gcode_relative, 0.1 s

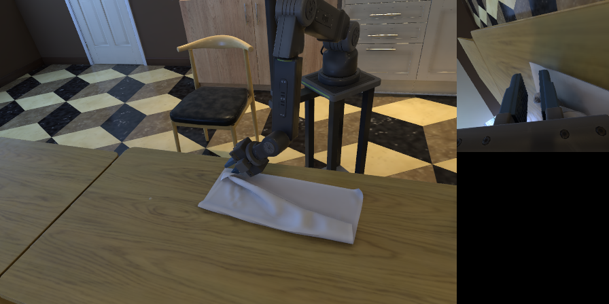R 79 -443 788, -64 -46 -62, 48 40 -78, 18. Camera 837 -701 1415, -77 25 -58, 40 90 -14

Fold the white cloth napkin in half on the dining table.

G91 G1 X0.0 Y0.0 Z0.0 A0.0 B0.0 C0.0 S21.7
